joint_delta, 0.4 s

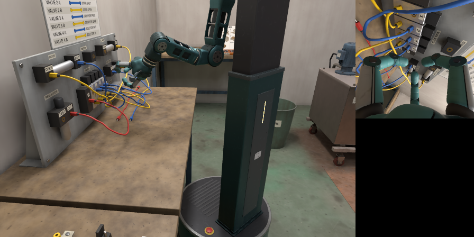R joints -81 3 111 -21 -89 59, 298 398 1023, 86 39 -33, 38 -5 92, 32, tips 0 -24 137, 21 12 137, -21 12 136. Torso joints 795. Base. Camera -690 864 1290, 71 -56 -42, -62 -78 -2

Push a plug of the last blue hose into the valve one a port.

R480490548460439481501t500500500i500500500m500500500 B500500500
